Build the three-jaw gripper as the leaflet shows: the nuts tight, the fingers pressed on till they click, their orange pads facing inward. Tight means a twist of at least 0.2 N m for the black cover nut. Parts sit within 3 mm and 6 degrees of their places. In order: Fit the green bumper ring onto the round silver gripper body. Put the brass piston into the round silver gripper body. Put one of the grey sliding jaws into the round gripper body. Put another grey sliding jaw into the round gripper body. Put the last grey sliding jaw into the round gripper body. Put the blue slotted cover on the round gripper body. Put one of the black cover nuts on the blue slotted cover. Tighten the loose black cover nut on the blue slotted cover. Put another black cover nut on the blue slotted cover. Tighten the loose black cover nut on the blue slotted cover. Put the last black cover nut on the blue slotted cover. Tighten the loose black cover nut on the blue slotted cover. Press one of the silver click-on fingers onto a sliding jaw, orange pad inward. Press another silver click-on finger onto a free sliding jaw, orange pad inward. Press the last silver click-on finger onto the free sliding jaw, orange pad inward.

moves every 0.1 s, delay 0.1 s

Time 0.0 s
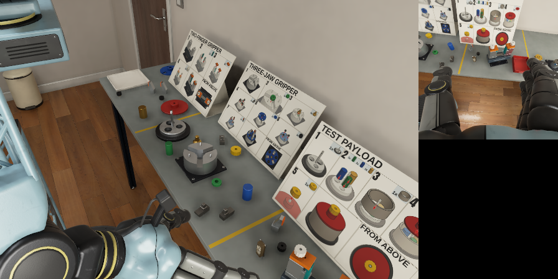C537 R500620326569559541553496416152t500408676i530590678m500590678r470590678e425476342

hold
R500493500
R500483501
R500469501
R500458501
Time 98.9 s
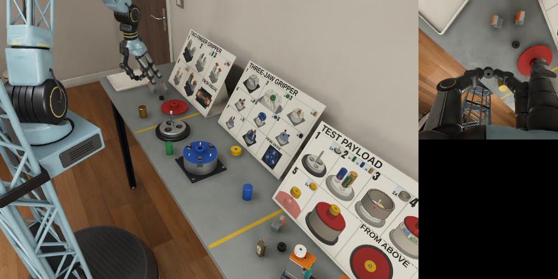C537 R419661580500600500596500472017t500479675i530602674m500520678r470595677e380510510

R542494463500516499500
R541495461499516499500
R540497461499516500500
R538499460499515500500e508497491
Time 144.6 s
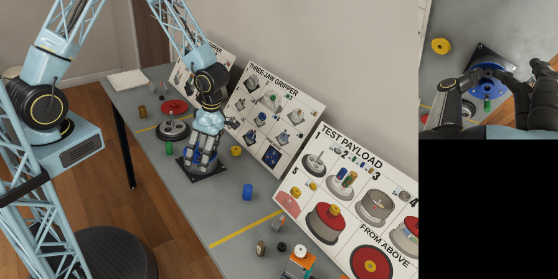C537 R503675461500600500446500416016t500479675i530595676m500518677r470594676e433525505

R499499499500502500500
hold
hold
R499498499t500523490m500467483
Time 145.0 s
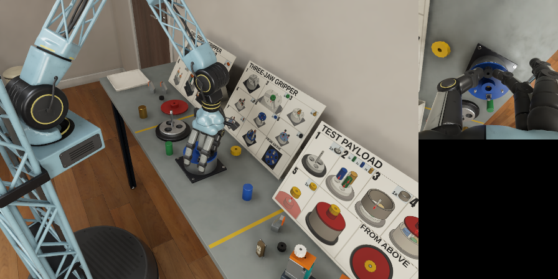C537 R503675461500600500443499418016t500479675i530595676m500518677r470594676e433525505

R499497499t500508497m500488496
Rt500499500m500500501
Rm500501500
Rt500500499
R500499500m500501499
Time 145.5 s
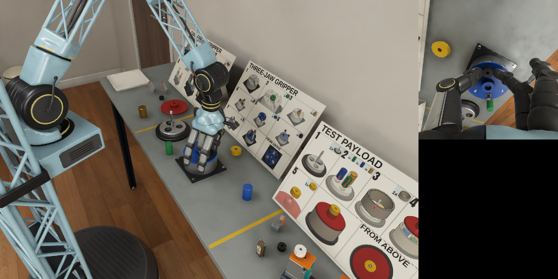C537 R503675461500600500443499418021t500476676i530595676m500520678r470594676e433525505

R500499500t500499499m500503499
Rt500498499m500504499
Rm500503500
Rm500501500
Ri500511494m500501501r500511494
Rt500499501i500517491r500519489
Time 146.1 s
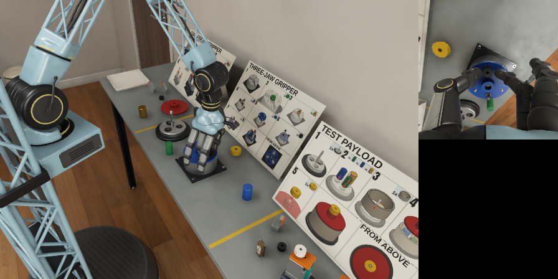C537 R503674461500600500443500418026t500474675i530595676m500524677r470594676e433525505

Ri500517490r500520488
Ri500515490r500518488
Ri500513490r500512491
Ri500510492r500508494
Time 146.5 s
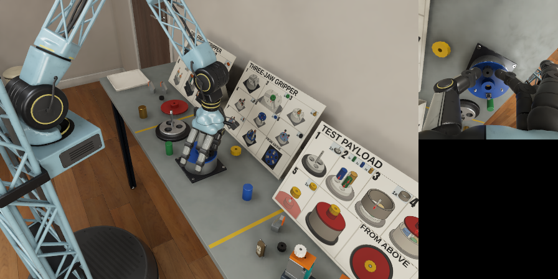C537 R503674461500600500443500418028t500473676i530611667m500525678r470614666e433525505

Ri500506495
Ri500504497r500502498
hold
Rr500501499
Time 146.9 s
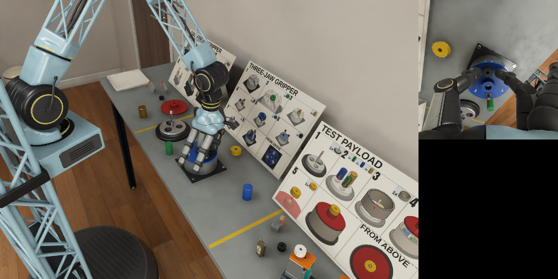C537 R503674461500600500443500418028t500473676i530623658m500525678r470624657e433525505

hold
R500499500r500505496
R500491500r500503497
R499481501500499500500t500499500m500502500r500501499
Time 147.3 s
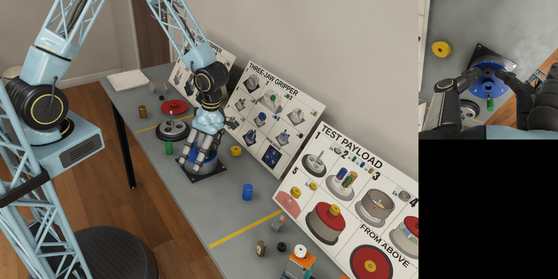C537 R503674461500600500443500418028t500473676i530625657m500525678r470624658e433525505

R494476508500493500500t500496500m500504500
R487479517500485500500m500504500
R484485523500478500500
R483490526500473500500
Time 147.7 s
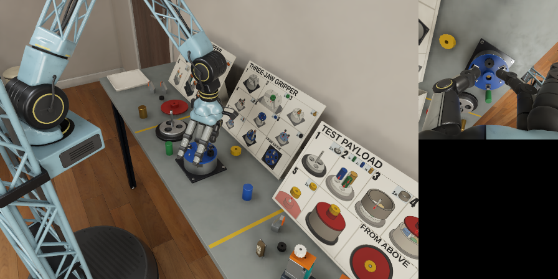C537 R501666464500600500451500413034t500470676i530625657m500528678r470625657e424519503

R484494527500471500500
R484495527500470500500
R484495528500470501500
R484495528500470501500
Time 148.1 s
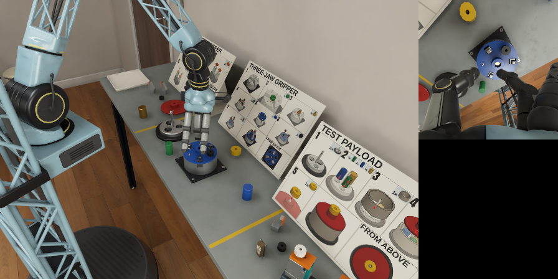C537 R494663475501600499490500401036t500469676i530625657m500529678r470625657e415512499

R484496529501470501500
R484497528501470500500
R485497528500470500500
R484498528500470500500
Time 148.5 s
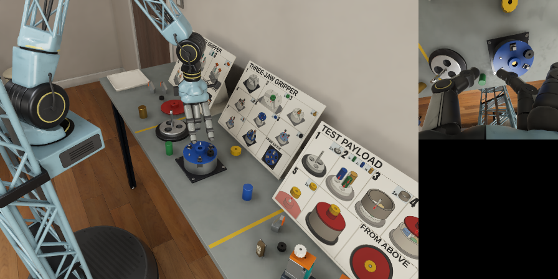C537 R487661487500600500533500406036t500469676i530625657m500529678r470625657e408508494

R484498529500471501500
R485498527501471501500
R486498528501470501500
R486499528501470500500
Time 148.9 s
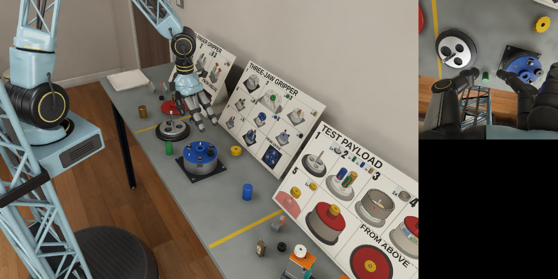C537 R481661497500600499565499424036t500469676i530625657m500529678r470625657e403505491

R486500528500470500500
R486500527500471500500
R486500527500471501500
R486500527501470501500
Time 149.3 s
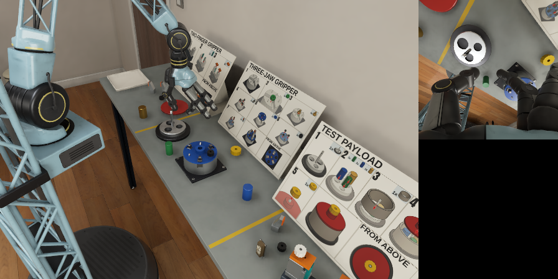C537 R474660510500600499593499464036t500469676i530625657m500529678r470625657e401504490

R487501527501470501500
R487501526501470500500
R487501526500471500500
R488501526500471500500
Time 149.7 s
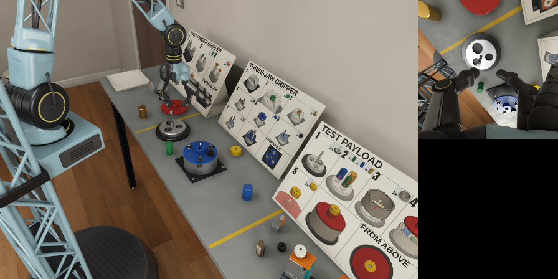C537 R469661521500600500600500507036t500469676i530625657m500529678r470625657e400504489

R489501526501471500500e499502506
R489502525501470501500
R488502525500470501500
R489502524500470500500
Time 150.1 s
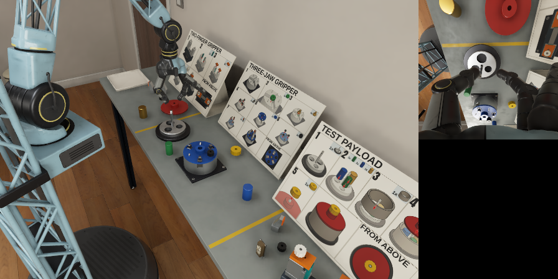C537 R464661532500600500588500548036t500469676i530625657m500529678r470625657e400504492

R489502525501471500500
R489503524501471500500
R490503524501470500500
R491503523500470500500
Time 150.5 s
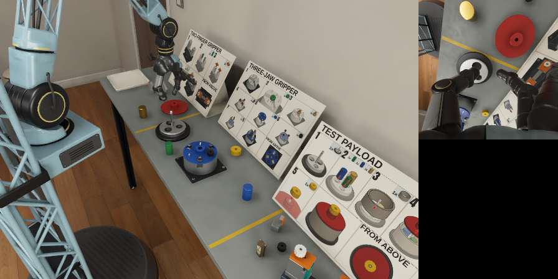C537 R459662542500600500560500580036t500469676i530625657m500529678r470625657e401506494

R490503523500471500500
R490505523500470501500
R491504523501470501500
R492504522501471500500
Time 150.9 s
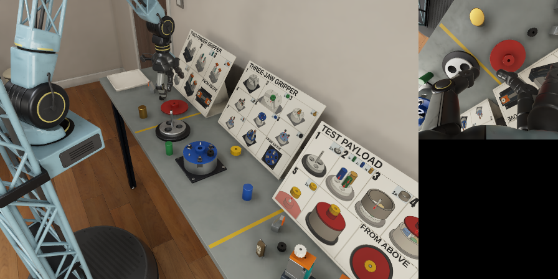C537 R455664551500600499520501598036t500469676i530625657m500529678r470625657e403507497

R491505521501471500500
R491505522500470500500
R493505521500470500500
R493506521501470500500
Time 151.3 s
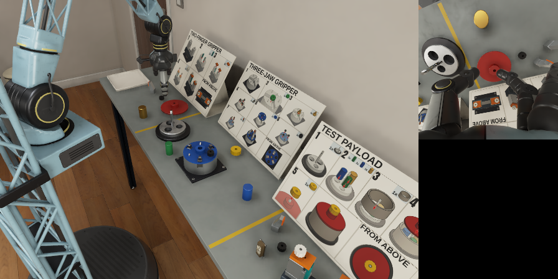C537 R451666560500600500477500597036t500469676i530625657m500529678r470625657e406510500

R493506521501471500500
R493506520500471500500
R493507520500470500500
R493508519501470500500e508508509
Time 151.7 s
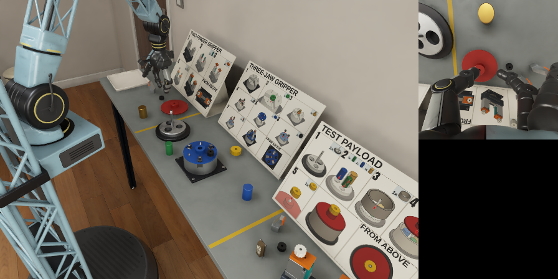C537 R448668569500600499438501579036t500469676i530625657m500529678r470625657e410512503

R494508519501471500500
R493508519501471500500
R494509519500470500500
R495510518500470500500
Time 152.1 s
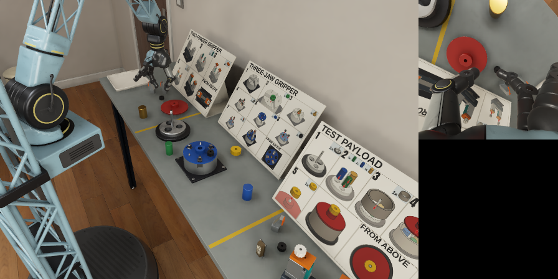C537 R446671576500600500414500550036t500469676i530625657m500529678r470625657e414516507

R495513518501471500500
R494515518501472500500
R496518516501479500500
R497519512500488500500
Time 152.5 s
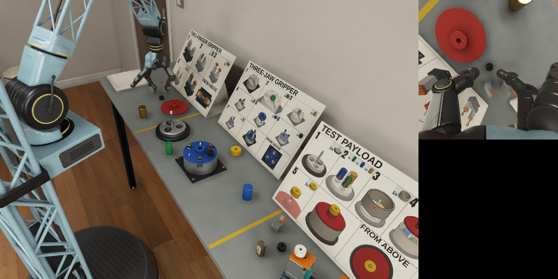C537 R443677584500600500400500504036t500469676i530625657m500529678r470625657e420521511

R498513507
R499505502501499500500
R500500500501500500500
hold
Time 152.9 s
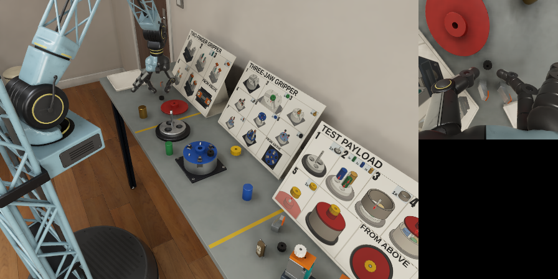C537 R442682588500600500400500493036t500469676i530625657m500529678r470625657e423525515

R500500500
hold
hold
hold
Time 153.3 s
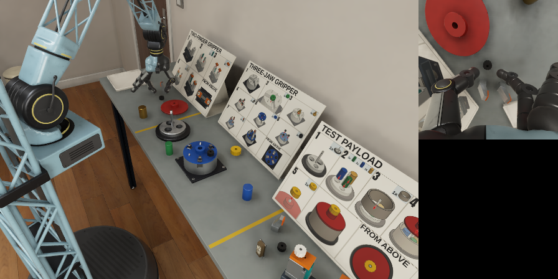C537 R442682588500600500400500493036t500469676i530625657m500529678r470625657e423525515

R500507500
R500514500
R500519500
R500518500
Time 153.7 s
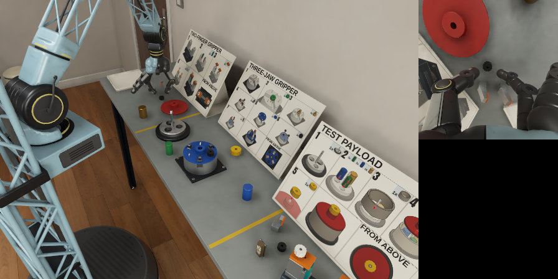C537 R442685588500600500400500493036t500469676i530625657m500529678r470625657e424527517

R500514499
R500510499500500500500
R500505500
hold
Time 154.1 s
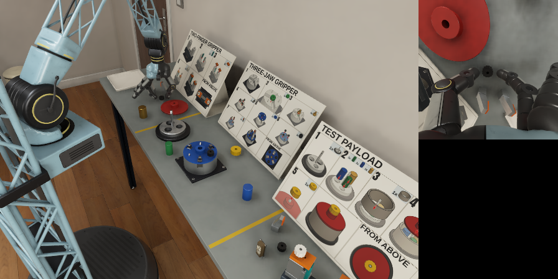C537 R442691588500600500400500493036t500469676i530625657m500529678r470625657e425530520

R500500500
Rt500502500m500498500
Rt500505500m500495500
Rt500505500
Rt500505500m500495500
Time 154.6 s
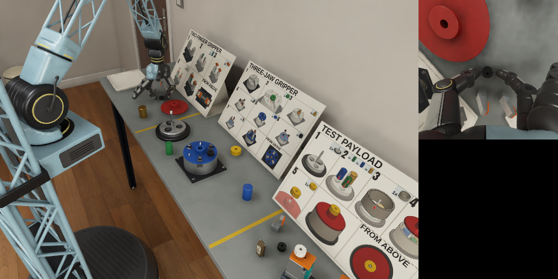C537 R442692588500600500400500493031t500472676i530625657m500526678r470625657e425530520

Rt500505500m500495500
Rt500505500m500495500
Rt500505500m500495500
Rt500503499i500499501m500496498
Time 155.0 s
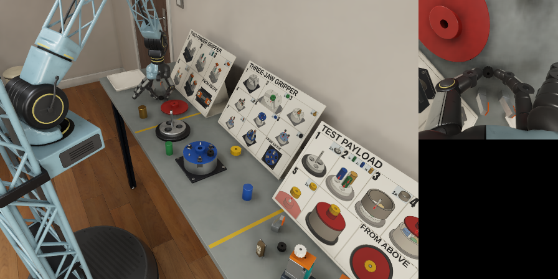C537 R442692588500600500400500493022t500476676i530625657m500522678r470625657e425530520

Rt500507497i500496503m500488495r500496503
Rt500512495i500492507m500481492r500493506
Rt500513495i500493506m500480492r500493506
Ri500492506m500480492r500492506
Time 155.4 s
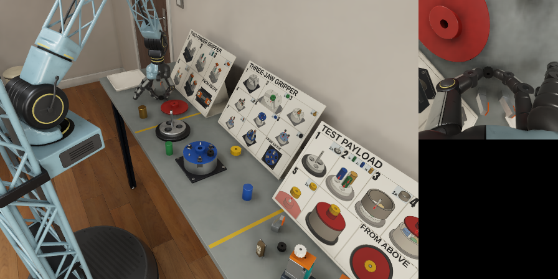C537 R442692588500600500400500493019t500478675i530620661m500520677r470620661e425530520

Ri500492506r500492506
Ri500492506r500492506
Ri500492505r500492505
R500498500r500492505
